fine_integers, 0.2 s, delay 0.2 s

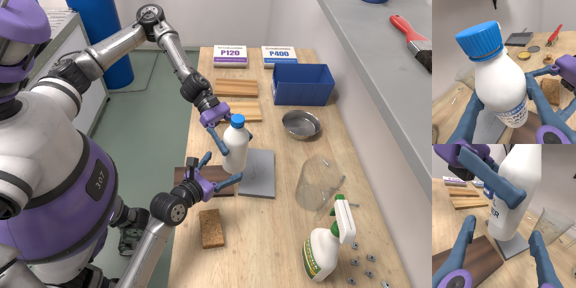R 538 25 156, 61 77 -19, 78 -63 0, 100. L 574 65 216, 60 -71 -36, -76 -64 0, 71. Camera 532 -440 779, -2 66 -75, 100 3 0
53798,2547,15572,-18719,-8957,-15402,10000,57393,6489,21637,20508,-9540,14038,7125

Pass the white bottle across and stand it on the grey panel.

56356,5542,15586,-18724,-8946,-15423,10000,57353,6501,21722,20497,-9546,14043,5527
